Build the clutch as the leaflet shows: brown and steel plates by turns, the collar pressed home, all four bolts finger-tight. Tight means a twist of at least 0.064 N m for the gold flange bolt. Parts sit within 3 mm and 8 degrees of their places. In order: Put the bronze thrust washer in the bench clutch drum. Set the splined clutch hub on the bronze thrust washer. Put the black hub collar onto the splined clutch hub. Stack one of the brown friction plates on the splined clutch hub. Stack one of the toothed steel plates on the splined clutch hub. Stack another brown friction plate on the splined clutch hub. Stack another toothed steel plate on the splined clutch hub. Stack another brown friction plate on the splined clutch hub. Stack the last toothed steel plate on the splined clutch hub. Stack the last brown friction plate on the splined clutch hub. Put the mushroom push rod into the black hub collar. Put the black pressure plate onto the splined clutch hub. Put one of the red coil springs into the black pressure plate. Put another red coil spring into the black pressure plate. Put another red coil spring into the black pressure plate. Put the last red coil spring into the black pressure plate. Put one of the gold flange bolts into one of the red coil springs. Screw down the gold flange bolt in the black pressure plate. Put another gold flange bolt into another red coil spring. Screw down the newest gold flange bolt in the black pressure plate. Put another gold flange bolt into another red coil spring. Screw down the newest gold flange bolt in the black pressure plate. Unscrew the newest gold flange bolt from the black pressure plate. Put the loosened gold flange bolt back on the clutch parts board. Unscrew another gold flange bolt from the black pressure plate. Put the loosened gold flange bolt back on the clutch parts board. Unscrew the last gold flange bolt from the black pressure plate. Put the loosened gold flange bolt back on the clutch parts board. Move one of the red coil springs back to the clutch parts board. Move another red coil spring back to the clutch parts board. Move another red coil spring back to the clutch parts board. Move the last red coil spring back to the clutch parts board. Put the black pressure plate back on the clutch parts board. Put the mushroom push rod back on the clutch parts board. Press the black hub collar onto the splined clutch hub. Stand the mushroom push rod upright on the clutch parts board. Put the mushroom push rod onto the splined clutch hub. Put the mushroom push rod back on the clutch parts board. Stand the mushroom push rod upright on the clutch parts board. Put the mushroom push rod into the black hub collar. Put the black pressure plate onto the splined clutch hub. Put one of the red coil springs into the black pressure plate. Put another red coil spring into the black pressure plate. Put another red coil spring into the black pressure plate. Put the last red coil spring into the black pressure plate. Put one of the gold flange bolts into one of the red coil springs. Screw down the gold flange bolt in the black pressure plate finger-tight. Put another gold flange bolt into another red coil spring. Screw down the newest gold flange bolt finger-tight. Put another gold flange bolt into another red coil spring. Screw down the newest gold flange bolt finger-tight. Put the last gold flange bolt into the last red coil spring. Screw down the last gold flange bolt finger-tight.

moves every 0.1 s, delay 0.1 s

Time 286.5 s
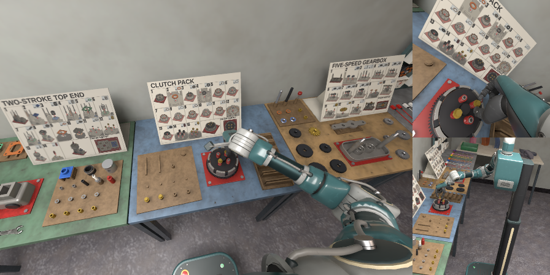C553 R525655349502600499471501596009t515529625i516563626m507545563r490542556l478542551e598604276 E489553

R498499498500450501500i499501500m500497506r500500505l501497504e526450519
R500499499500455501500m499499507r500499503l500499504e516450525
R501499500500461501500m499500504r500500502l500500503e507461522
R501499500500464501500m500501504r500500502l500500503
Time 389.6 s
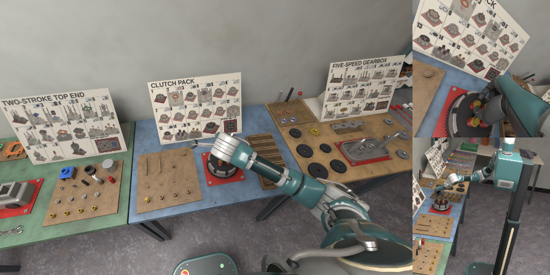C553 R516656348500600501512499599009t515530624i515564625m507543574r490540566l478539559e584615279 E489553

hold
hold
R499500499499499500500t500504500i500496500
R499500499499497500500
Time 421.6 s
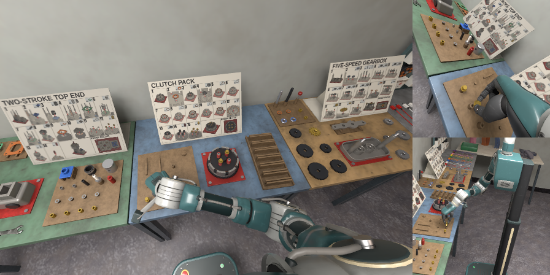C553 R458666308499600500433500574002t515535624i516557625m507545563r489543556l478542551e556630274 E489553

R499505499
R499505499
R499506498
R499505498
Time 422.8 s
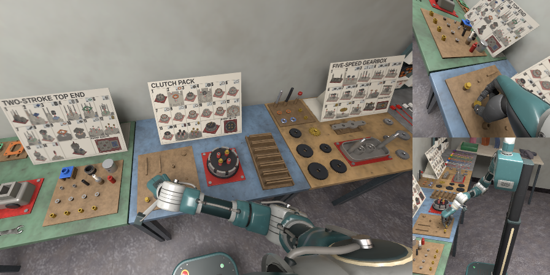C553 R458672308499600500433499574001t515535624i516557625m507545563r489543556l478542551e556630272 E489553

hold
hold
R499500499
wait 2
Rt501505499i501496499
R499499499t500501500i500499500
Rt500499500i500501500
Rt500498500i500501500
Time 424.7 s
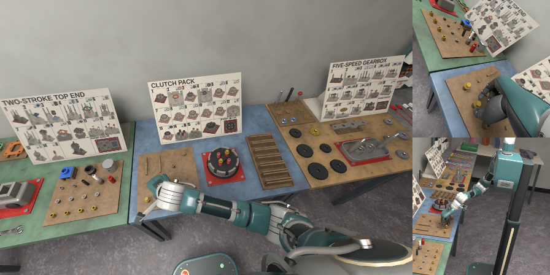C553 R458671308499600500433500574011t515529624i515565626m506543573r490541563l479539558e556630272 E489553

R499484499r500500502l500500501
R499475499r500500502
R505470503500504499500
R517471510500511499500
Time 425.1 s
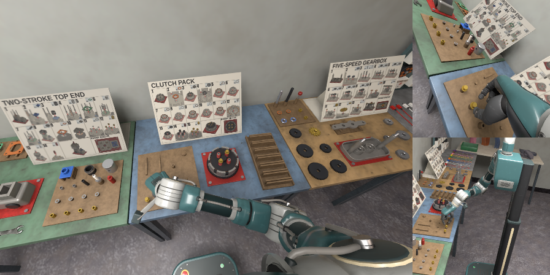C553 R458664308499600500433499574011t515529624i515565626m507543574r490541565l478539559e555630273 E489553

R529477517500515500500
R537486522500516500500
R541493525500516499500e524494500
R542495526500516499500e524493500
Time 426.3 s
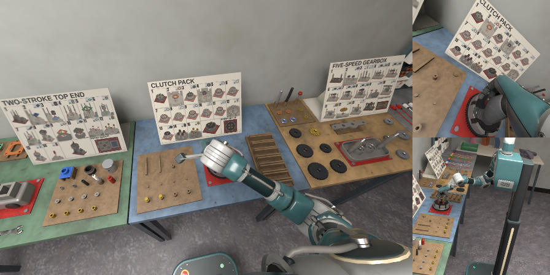C553 R508650339499600500497500600011t515529624i515565626m507543574r490541565l478539559e579622272 E489553

R539498524501516499500e512493501
R532505520501516499500
R522508513500513500500
R509505505500507500500
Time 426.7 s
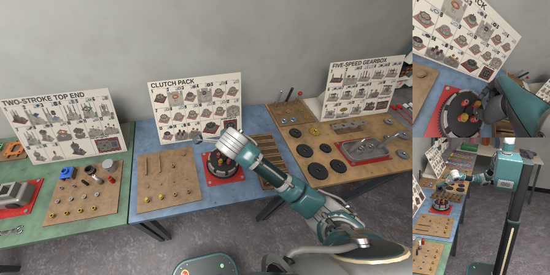C553 R524651348500600500520500598011t515529624i515565626m507543574r490541565l478539559e581621272 E489553

R501501500
R499500499
hold
R499504499
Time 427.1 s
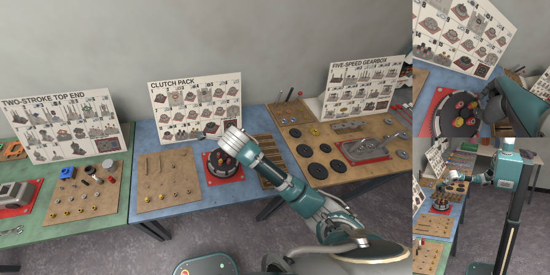C553 R525652349500600500524500597011t515529624i515565626m507543574r490541565l478539559e581621272 E489553

R499512499501499500500
R499515499
R499508499500499499500
R499502499
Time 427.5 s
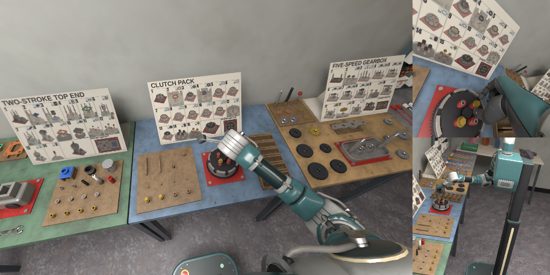C553 R525656349500600501523499597011t515529624i515565626m507543574r490541565l478539559e581621270 E489553

R499499499500500500500
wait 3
R500499499
hold
hold
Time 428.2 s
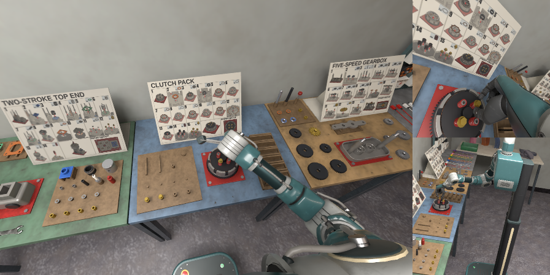C553 R525656349501600500523500597011t515529624i515565626m507543574r490541565l478539559e581621270 E489553

hold
Rt500505500i500495500
hold
Rt500505500i501494500
Rt500505500i501494500
Rt500505500i501494500
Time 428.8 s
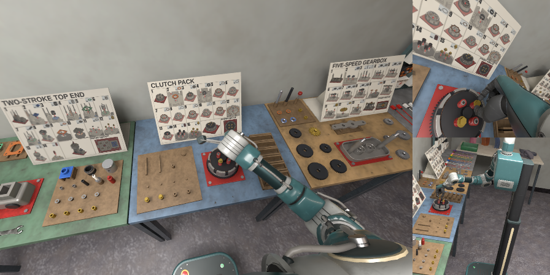C553 R525656349501600500523500597003t515533625i516560626m507543574r490541565l478539559e581621270 E489553

Rt500502499i500497499
Rt501508497i501491496m500500498r500500499l501500499
Rt501515494i502485493m500500497r500500497l501500497
Rt502517493i503483493m500500497
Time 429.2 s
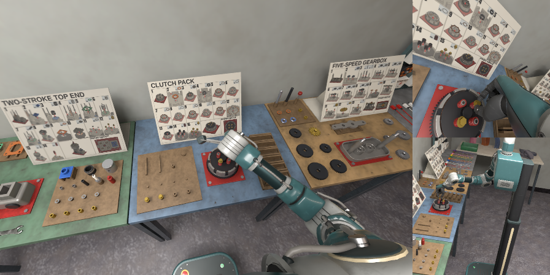C553 R525656349501600500523500597000t515535624i516557625m507543573r490541565l479539559e581621270 E489553

Rt502517494m500500497r500500497l501500497
Ri503484494m500500497r500500497l501501498
Rm500500497l501501498
Rm500500497r500501497l500500498
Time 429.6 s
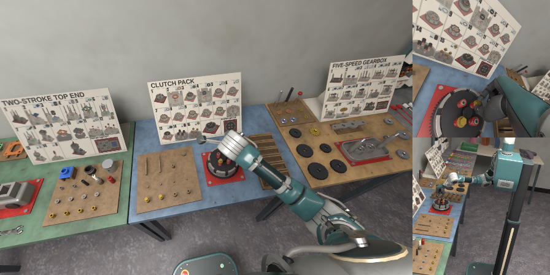C553 R525656349501600500523500597000t515536624i516557625m507544569r490541561l479540555e581621270 E489553

hold
Rm500500497r500501497l500500498
R499499499500496500500
R499499499500487500500m500500497r500501498l500501498
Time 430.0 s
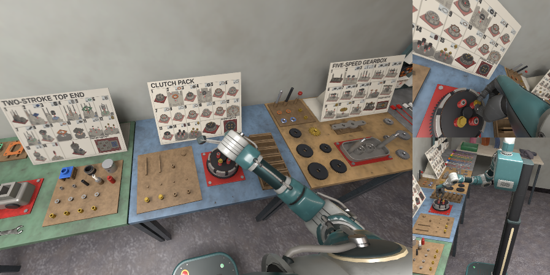C553 R525656349501600500520500598000t515536624i517557625m507544565r490542558l479540553e582621270 E489553

R499499499500480500500
R499500499500477500500
R499500499500477500500t500516494m500501499r500501499l500501499
R499499499500477500500
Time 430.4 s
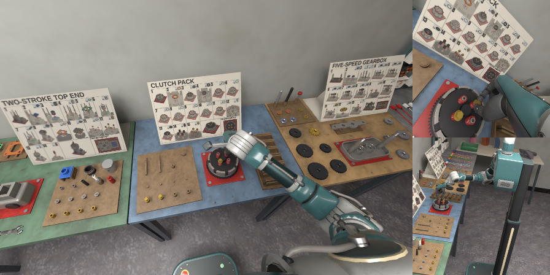C553 R525656349501600500489500599000t518536624i516558625m507544563r490542556l478541551e590615270 E489553

R499500499500477500500
R499500499500477500500t496515494
R499500498500477500500
R499500498500477501500
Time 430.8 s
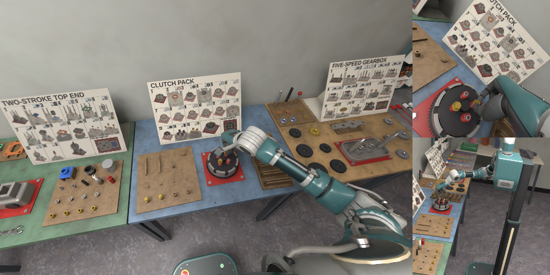C553 R525656349501600501456500590000t519536624i516558625m507545563r490543556l478541551e597608272 E489553

R499500498500481501500
R500499499500490500500
hold
hold
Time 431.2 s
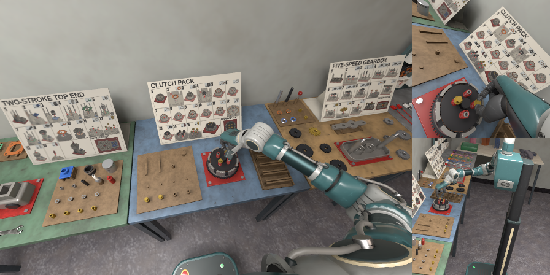C553 R525656349500600501441500581000t514536624i517558625m507545563r490543556l478541551e600604273 E489553

R499500499499489500500
R499500498499477500500t501513496i502484494e507482513
R499500499500468500500t502512496i502486494e509470522
R500500499500462499500i502486495e504471525
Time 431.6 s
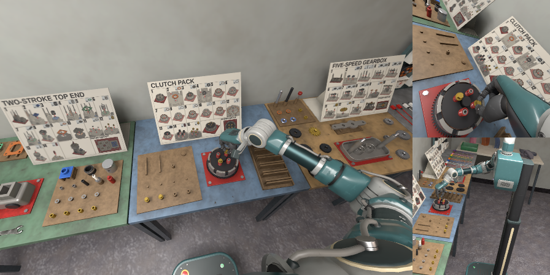C553 R525656349500600500424500566000t514536624i516557625m507545563r490543556l478541551e601601276 E489553

R501500499500458499500t502512497i502487496
R500500498499456500500t502511497i502488496
R499500498499454500500t501511497
R499501498499452500500t501510497
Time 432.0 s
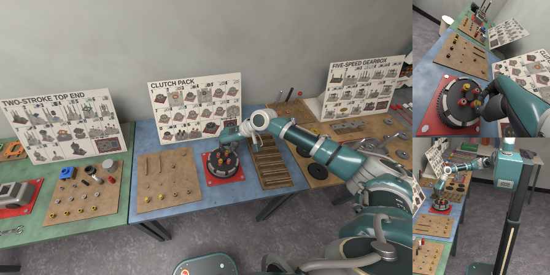C553 R525656349500600500400500509000t515536624i516558626m507545563r490543556l478541551e600594286 E489553

R500501498499450499500
R500500498500450499500
R500500498500450499500
R500500498500450499500
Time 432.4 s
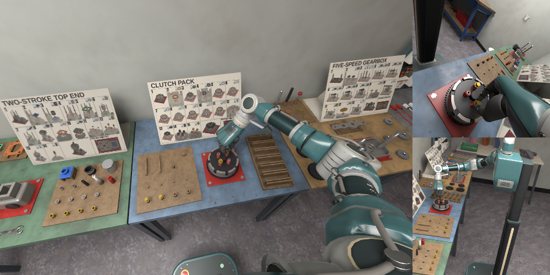C553 R525656349500600501420500440000t515536624i516557625m507545563r490543556l478541551e587595298 E489553

R500500499500450499500e463491527
R500500499500451498500
R500500499500460498500
R500500499499479499500
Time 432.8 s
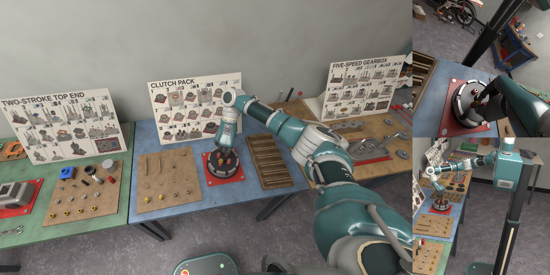C553 R526656349500600500485500401001t515535624i516557625m507545563r490543556l478541551e570591310 E489553

hold
R500500499
hold
R499500499501501500500t502506498i501494498
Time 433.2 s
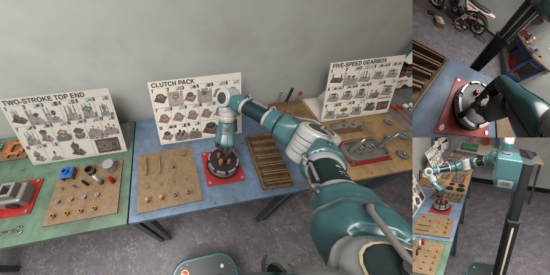C553 R526656349500600499490499400001t514535624i516557625m507545563r490543556l478541551e569591310 E489553

R500500499501504500500t500501500i500499500
R500500498500516500500t500499500i500501500
R500500498500536500500t500498500i500501500
R500499499501550500500t501498500i500502500e533506481
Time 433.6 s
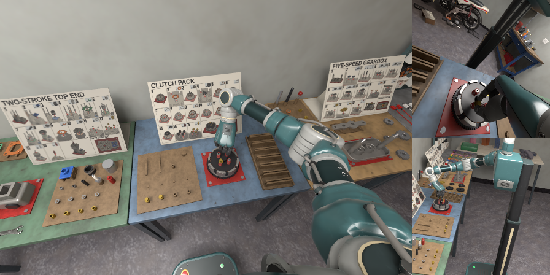C553 R526656349501600500465500406004t514533624i516559626m507545563r490543556l478541551e573593307 E489553

R499498499501556501500t501498500i500502500
R498498499501557501500t500497500i499505499m500499503r500499502l500499501
R498499499501557501500t500497500m500499507r500498506l501498505
R498498499501556501500i498503499m500500505r500499505l500499504e540498466
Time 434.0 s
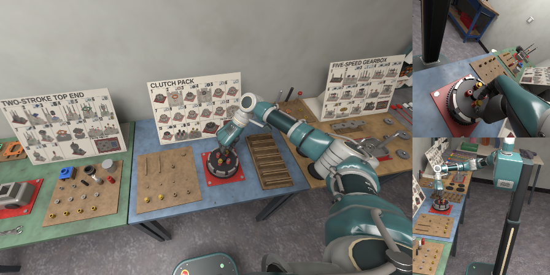C553 R525656349501600500407501463008t514530624i516564625m507544566r490542558l478540552e590595295 E489553

R498498499501554501500i499501500m500500503r500499503l501498504
R498498499501552501500m499500502r500500502l501499504
R498499499501549502500l501500504e521499474
R497499498502546502500i500499500m500500502r500500502e510514472
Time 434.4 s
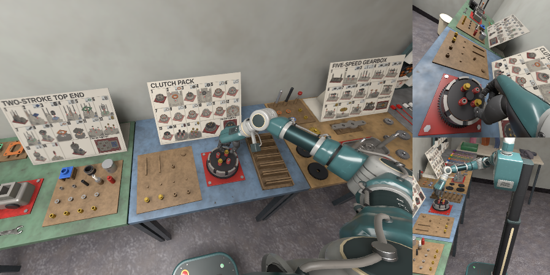C553 R526656349501600499407502537010t514530624i515565625m506543570r490541562l479539558e601593283 E489553

R496498498502546501500m500500502r500500502e497534468
R497498499501548501500m500500502l500500501e483547466
R499498500501551500500m500500502r500500502
R500499500501554500500m500500502
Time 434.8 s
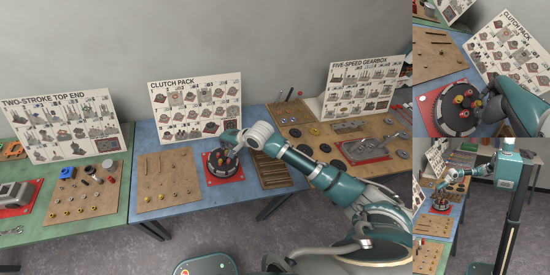C553 R525656349500600499445501584010t514530624i515565625m506543572r490541564l479539559e599605273 E489553

R499499501502557500500m500500502r500499501
R499500500501558500500r500499501
R499499499501547499500
R499499499501524499500
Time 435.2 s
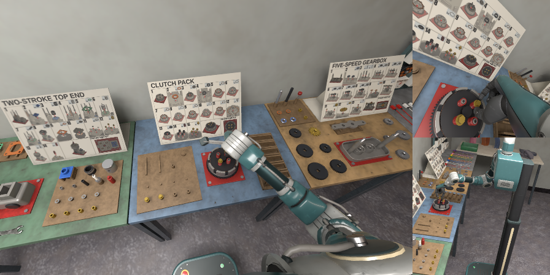C553 R526656349499600500529500596009t514530624i515565625m506543574r490540566l479539560e577625268 E489553

R499499499500507499500
hold
hold
R498499499500499500500t500505500i500496500
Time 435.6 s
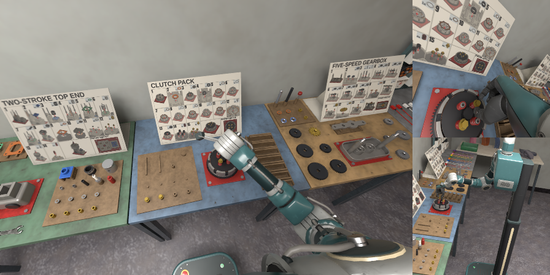C553 R526656349500600500535500594009t514530624i515565625m506543574r490540566l479539560e574626268 E489553

R498499499500498500500
R499499499501496500500t500505500i500496500
R499499499501492500500t500505500i500496500
R500500499500482499500t501500500i501496500
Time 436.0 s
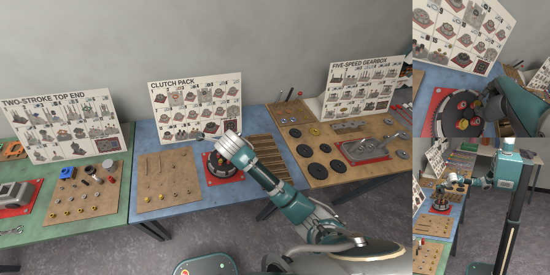C553 R525656349500600500529500596002t514534625i516560625m506543574r490540566l479539560e576625268 E489553

R500500499500470499500i501495500
R499500499499457500500t500505498i500498499
R499500498499448500500t500510497i500495498m500500498r500500498l500500498
R500500498500447500500t500514496i501490496m500500497r500500497
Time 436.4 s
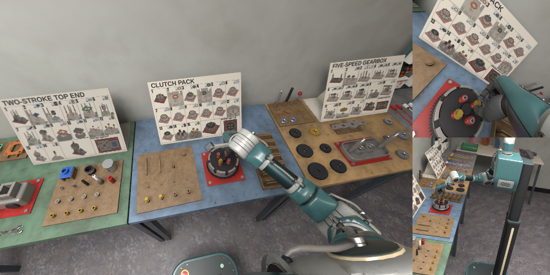C553 R525656349501600499470501596001t515535624i516559625m506543574r490540566l479539559e592614269 E489553

R499499499500449501500i502489496m500500497l501500497
R498499499500451501500t500511497m500500497r500500497e522460525
R499499499500453501500m500500497r500500497l501501497e515458531
R500499499499455500500m500500497e504467531
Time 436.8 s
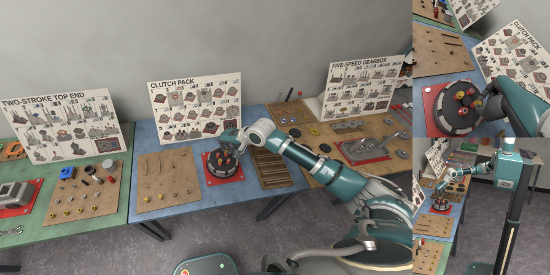C553 R525656349501600500414501551000t514536624i516558625m507543570r491540562l479540556e601598279 E489553

R500499499499455500500t502511496m500500497r500500497l500500498
R500499499499452500500m500500497l500500498
R499500498499448500500m500500497r499500497l500500498
R499500498499445500500
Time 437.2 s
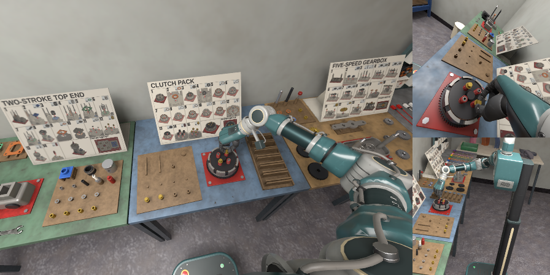C553 R525656349501600501401501484000t515537624i516559625m507544566r490540559l479540553e594595291 E489553

R499499498499442500500t501510497m500501497r500501498l500501498
R499499499499441500500
R499499499499442499500
R500499498500442498500r499502499l500501499e459488529
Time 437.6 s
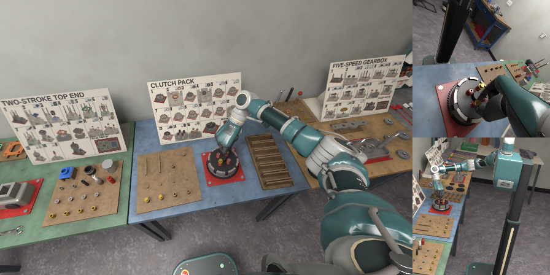C553 R525656349499600500439500421000t515536624i516559625m507545563r491541557l479541551e581595302 E489553

R500499499500457498500
R500499499500480499500
hold
hold
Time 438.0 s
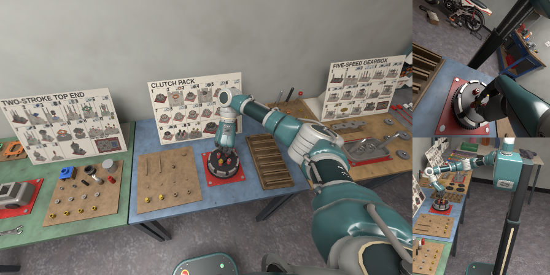C553 R526656349500600500485500401000t515536624i516558625m507545563r490542556l478542551e570591309 E489553

hold
Rr500501500
R499499499500503499500t501505499i501495499
R500499498500509499500t500499500i500501500r500499500
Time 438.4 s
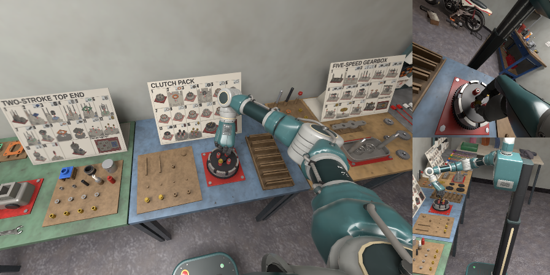C553 R526656349500600500483500401001t515536624i516559625m507545563r490543556l478542551e570591310 E489553

R500499498500527500500r500499500
R500499498501545501500t500499500i499502500
R500499498501555501500t500498500i499502500e539507475
R499498498501557501500t501497500i500503500
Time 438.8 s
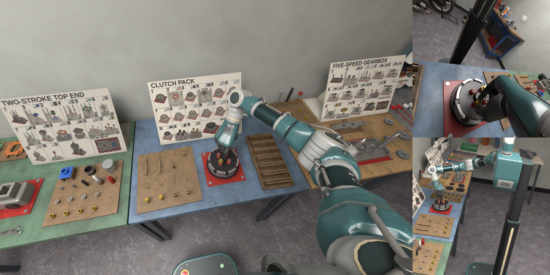C553 R526656349501600500432501426004t514534624i515561625m507545563r490542556l478542551e581594302 E489553

R498498499501557501500i500503500
R498499499501556501500
R499499499501553501500t500498500i499500500m500498503r500498502l500499501
R499499499501549501500m500499507r500499506l501498505
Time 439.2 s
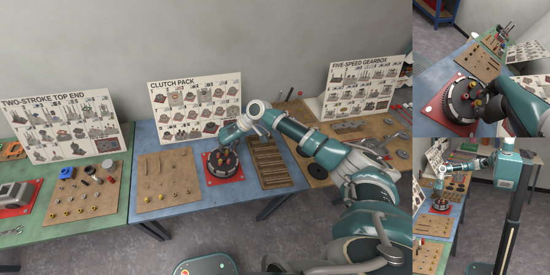C553 R526656349502600500400502499008t515531624i515564625m507544564r490541556l478542551e596595288 E489553

R498499499501547501500m500499507r500499505l500499504
R497499498501546501500i501500500m500500503l501498504e513508475
R496499498502546501500i500501500m500500502r500500502l500499504e500528469
R497499498502548501500m499500502r500500502l501499504e485546465
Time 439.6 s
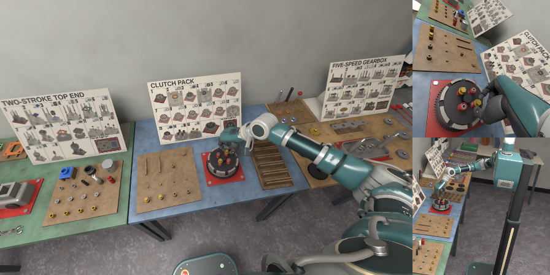C553 R525656349501600499422501563008t515530624i516564625m507543570r490540562l479539556e601599277 E489553

R499499499501551501500i499500500r500500502l500500503e475548469
R500499500501554500500m500500502r500500502
R500499501501556499500m500500502r500500502
R499500500501557499500r500500502
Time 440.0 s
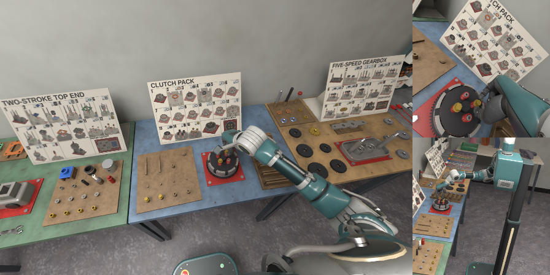C553 R525656349500600499489501599009t515530624i515565626m506543572r490540565l478539559e587618268 E489553

R499500499501554499500m500501502
R498500498501536499500
hold
R500500499500503499500
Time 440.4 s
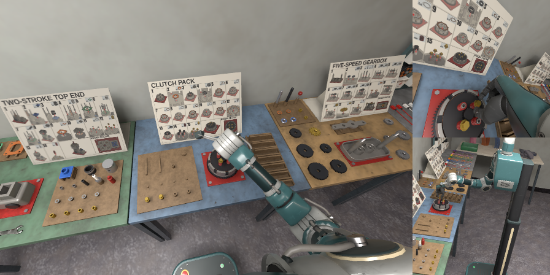C553 R526656349500600500540500592009t515530624i515564625m506543574r490540566l478539559e572627268 E489553

hold
Rt500502500i500497500
R498499499500499499500t500505500i500495500
R498499499500497500500i501494500
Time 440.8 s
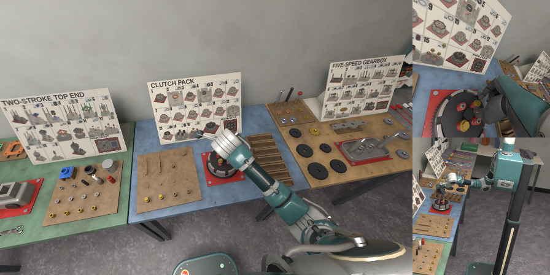C553 R525656349500600500541500591007t515531624i515563626m506543574r490540566l478539559e571627268 E489553

R499500499500495500500t500505500i501494500
R500500499500493500500t501500500i501494500
R499500498500484500500t500503499i500497499
R499500498500472500500t501507497i501494497m500500498r500500499l501500499
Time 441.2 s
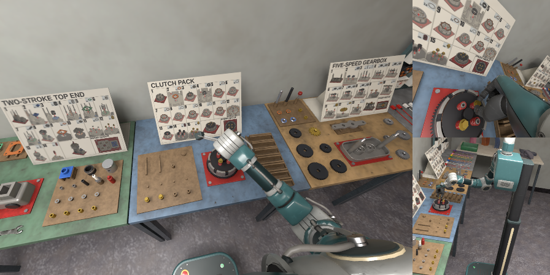C553 R525656349500600500532500595002t515533625i516558626m506544574r490540566l478539559e573626268 E489553

R500500498500461500500t501512496i502490495m500500497r500500497l501500497
R499500499500453500500i502488496m500500497
R499499499500449500500m500500497r500500497l501500497
R499499498499448500500m500500497r500500497l501501497
